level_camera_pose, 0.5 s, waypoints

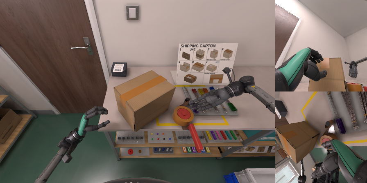R 302 442 365, -94 -5 -34, -16 94 29, 96, tips 15 -12 123, 21 106 124, 4 106 125, -12 107 122, -28 104 102. L -148 468 279, 95 5 31, 9 90 -42, 36, tips 15 -21 124, 21 -72 125, 4 -72 125, -12 -73 122, -28 -74 109. Base. Head 0 45. Camera 1432, 0 72 69, 100 0 0
R576610341406495466484594529096t500500500i500500500m500500500r500500500l500500500 L463617320595505531509590458036t500500500i500500500m500500500r500500500l500500500 B500500500 E500500

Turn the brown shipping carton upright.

R573610345407492464481594529095t499501500 L463619319594500534514591460035i500501500
